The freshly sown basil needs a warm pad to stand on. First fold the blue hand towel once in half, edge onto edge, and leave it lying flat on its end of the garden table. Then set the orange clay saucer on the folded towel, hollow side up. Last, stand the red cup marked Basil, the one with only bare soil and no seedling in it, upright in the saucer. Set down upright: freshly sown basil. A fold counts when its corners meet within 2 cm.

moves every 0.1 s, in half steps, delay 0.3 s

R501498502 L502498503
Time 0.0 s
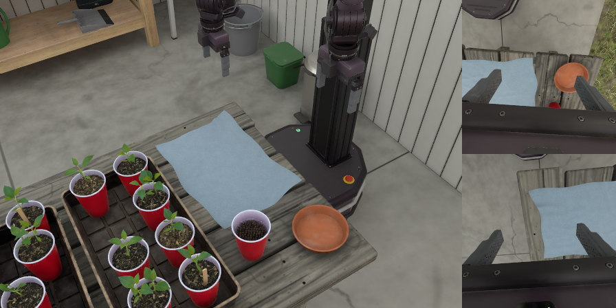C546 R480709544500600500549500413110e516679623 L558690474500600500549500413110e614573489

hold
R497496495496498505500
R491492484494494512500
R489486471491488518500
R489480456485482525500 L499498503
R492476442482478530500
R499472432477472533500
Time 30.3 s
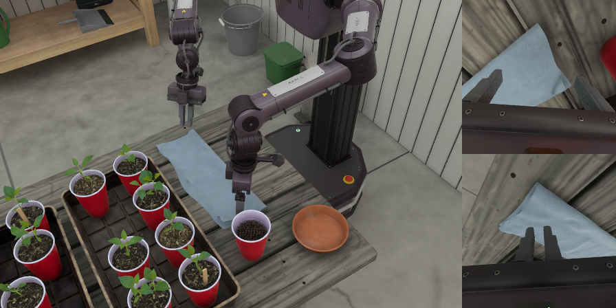C546 R454747518489594468596502472014e460666616 L496752447493600499488498401107e570661475

R478464601504524495500e485484576 L604494503509472503500
R478466601504524495500 L602494500509472503500
R477466596504524495500 L599494495509470503460
R481472581504520495500e501450558 L593494484509468503460
R486478564502516496500e505440545 L583494472511466505460
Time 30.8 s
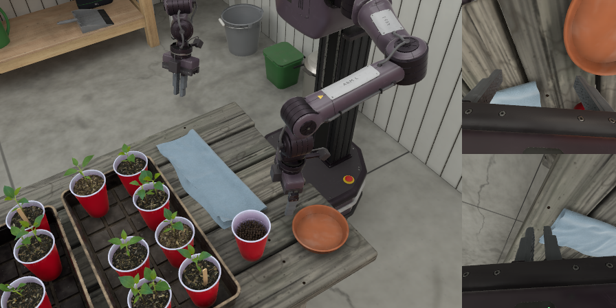C546 R448736547486596474586499449014e454661638 L527750446489599506519508402107e599662474

R491486536501510497500e504466524 L565494464512466504500
R499498513 L550494463511466502460
L538494457509466503460
L536494453509466503460
L533492450511466505460
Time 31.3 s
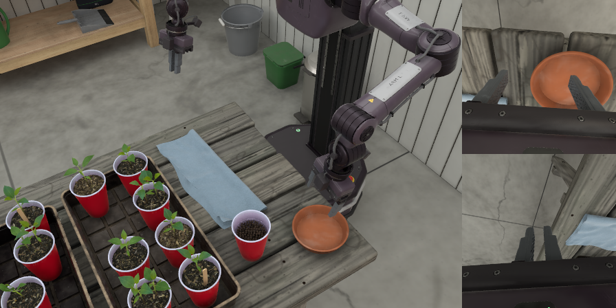C546 R444729566485596478576497435014e455652654 L551749440483598512548518414083e615662480

L533492446511466505460
L532492444509466503469
L528496446509468503500
L524508457507474503500
L518520470503482501500
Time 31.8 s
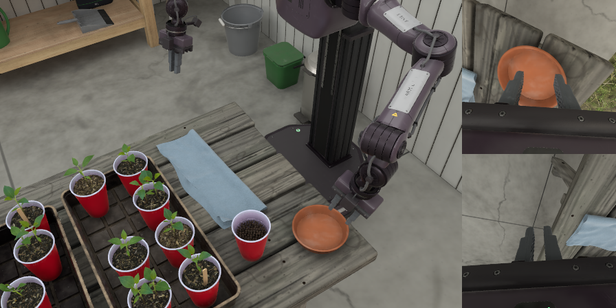C546 R444729566485597478576497435014e455652654 L560748425475596515572529436037e612662478

L510514486500490500500e474506491
Le491498497
hold
hold
L480488516500506500486
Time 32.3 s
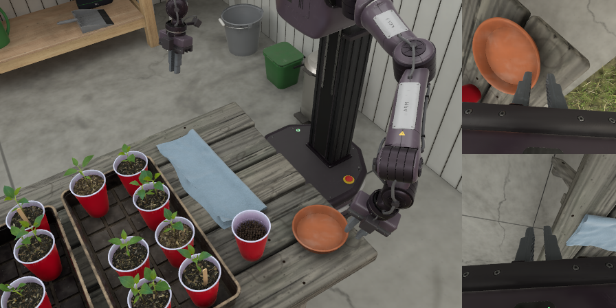C546 R443729566485597479576497435014e455652654 L565750415470594515583533454021e601664475

L461480532499510498500
L462486546493520497500
L471498557491530497500
L473504560491534497500
L472506558492534496500
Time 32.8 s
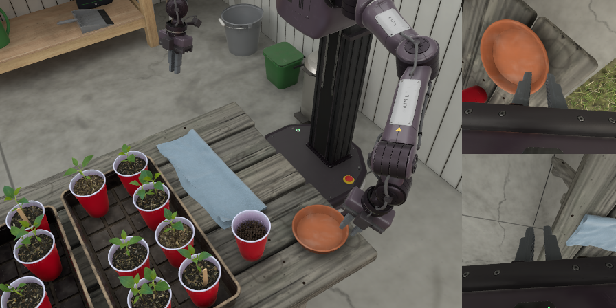C546 R443729566485597479576497435014e455652654 L561748417471594515581533452021e604663476

L471508557492534496500
L470506555492534496500
L467504550491534497500
L463504545492534498500
L453506540493534497500
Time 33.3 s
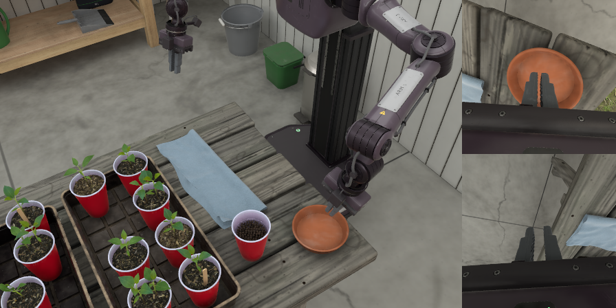C546 R444729566485597479576497435014e455652654 L553750433479597515563525426004e612662478

L440506537492534496500
L422506528491534497500
L409506520491532497500e418496477
L402504510492530496500
L400502504492530496500
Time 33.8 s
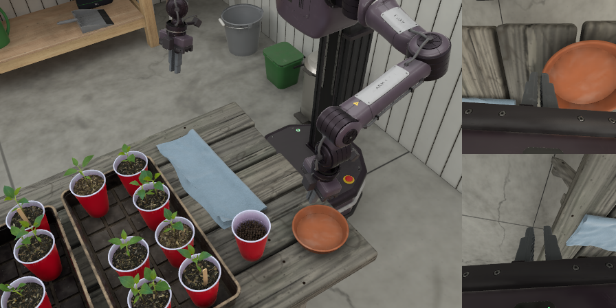C546 R444729566485597479576497435014e455652654 L541752444487598512536516408004e608662477

L402506502491530497500
L402504500491530497500
L402504500491530497500
L403504501492530498500e380500520
L408506501492528498500
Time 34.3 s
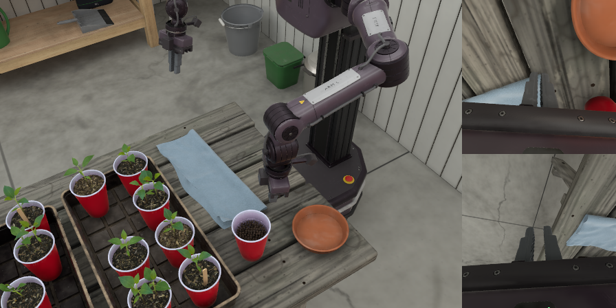C546 R443729566485597479576497435014e455652654 L514754447493600507508508401004e583663473

L420508497492524498500
L448524492494516499500
L476536483497506499500
L493532476
L497520475e437540549
